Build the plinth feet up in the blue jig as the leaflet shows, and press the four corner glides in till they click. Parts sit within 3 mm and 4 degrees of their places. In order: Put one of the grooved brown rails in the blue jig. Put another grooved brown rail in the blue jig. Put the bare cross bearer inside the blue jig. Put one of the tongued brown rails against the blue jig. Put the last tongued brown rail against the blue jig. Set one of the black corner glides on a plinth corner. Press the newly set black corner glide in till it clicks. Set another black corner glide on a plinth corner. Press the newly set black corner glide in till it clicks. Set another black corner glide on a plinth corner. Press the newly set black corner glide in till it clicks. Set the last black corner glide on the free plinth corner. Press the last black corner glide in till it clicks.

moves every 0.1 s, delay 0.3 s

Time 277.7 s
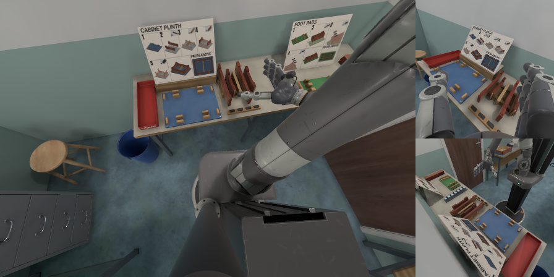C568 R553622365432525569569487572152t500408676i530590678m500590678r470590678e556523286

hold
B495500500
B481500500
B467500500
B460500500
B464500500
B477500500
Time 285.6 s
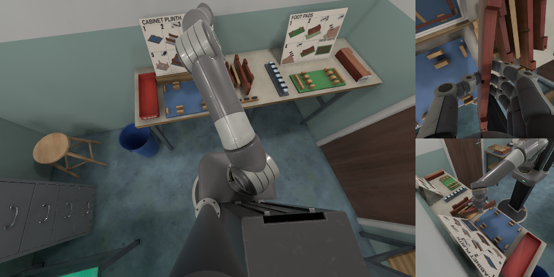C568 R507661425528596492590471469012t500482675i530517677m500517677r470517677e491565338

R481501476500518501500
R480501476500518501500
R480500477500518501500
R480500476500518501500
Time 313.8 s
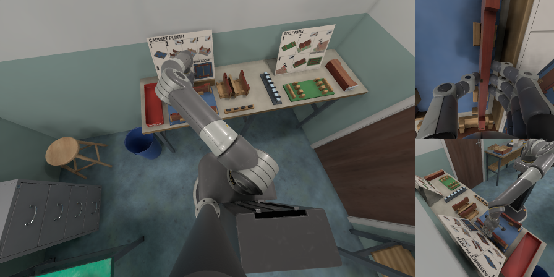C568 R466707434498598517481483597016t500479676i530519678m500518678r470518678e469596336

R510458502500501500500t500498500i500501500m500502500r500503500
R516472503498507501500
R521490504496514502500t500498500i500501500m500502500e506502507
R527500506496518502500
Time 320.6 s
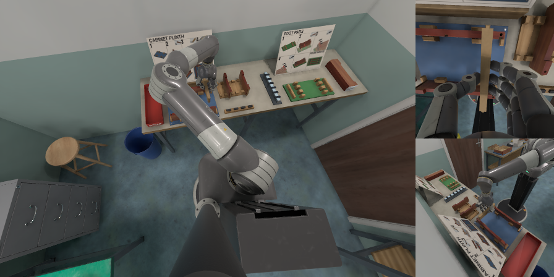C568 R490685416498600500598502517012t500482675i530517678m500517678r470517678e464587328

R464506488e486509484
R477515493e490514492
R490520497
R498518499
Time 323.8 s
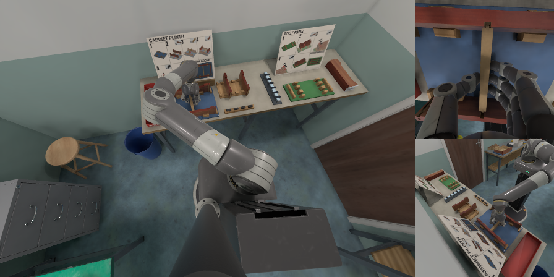C568 R468711408496600498598504518014t500481676i530517679m500518678r470517678e455604322

Rt500496500i500504500m500504500r500504500
R501500500t500493500i500507500m500507500r500507500
Rt500495500m500505500
Ri500503500r500503500
hold
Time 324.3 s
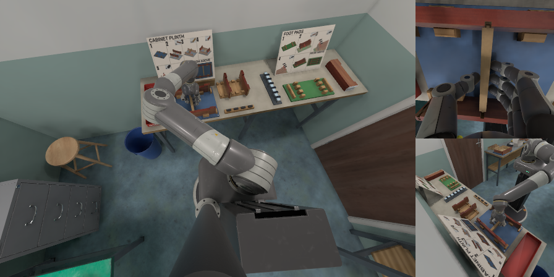C568 R468711408496600498598504518021t500477676i530521679m500521678r470521679e455604322

R501499500t500499500
hold
hold
hold
R500488500
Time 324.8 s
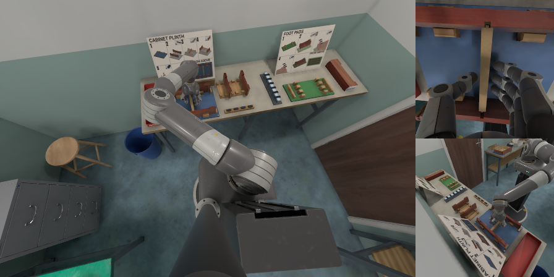C568 R468711408496600498598504518030t500473676i530526679m500526678r470526679e455603322

R500475500
R500461500
R503455501t500501500i500498500m500499500r500498500e502475493
R512462507504500500500i500499500r500499500
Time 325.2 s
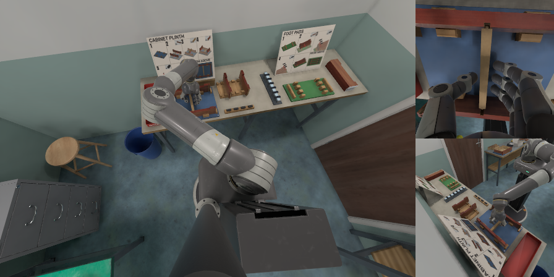C568 R468705408496600498598504518030t500472676i530526679m500526678r470526679e456600321

R523474514508500501500
R534487520511501502500
R542496524514501502500
R545499526515501501500e506498508
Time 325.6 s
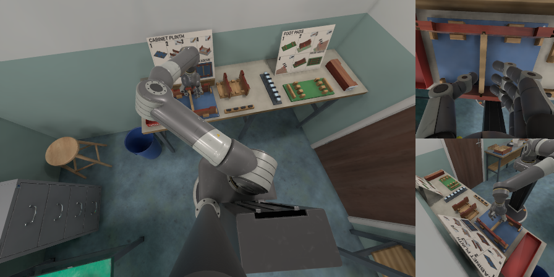C568 R475688413495600507598504518029t500473676i530525679m500525678r470525679e457590319

R545499526515501501500e507500510
R544499526516501501500e509500513
R544499526516501502500e511500515
R544499526516501502500e513502517
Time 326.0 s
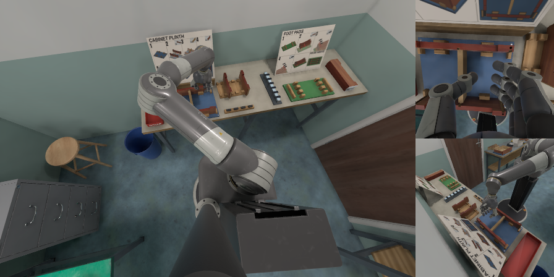C568 R492688423493596526598502518028t500473676i530525679m500525678r470525679e460588323

R545499526516501501500e515506520
R545500526516501501500e515508520
R544500525516501501500e516513522
R542500524517501501500e515519521
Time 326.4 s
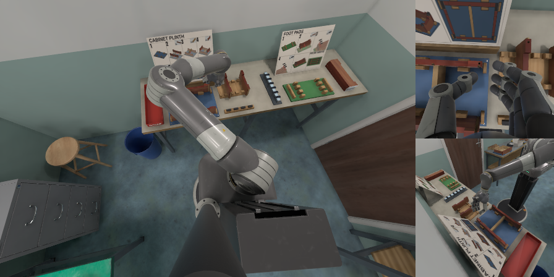C568 R514688436491586550599501517028t500473676i530525679m500525678r470525679e466588331

R537502523516500502500e514523520
R530511518512500502500
R523519514508501501500
R513522508
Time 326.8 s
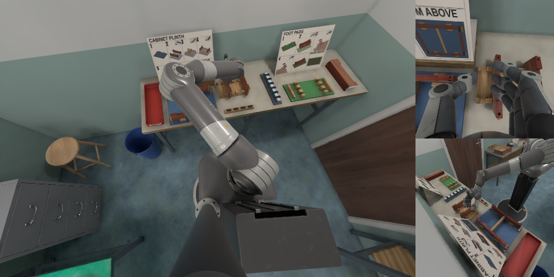C568 R531689446490573567599499516028t500473676i530525679m500525678r470525679e474596341

R505519503502500500500
R500511500
R500505499
hold
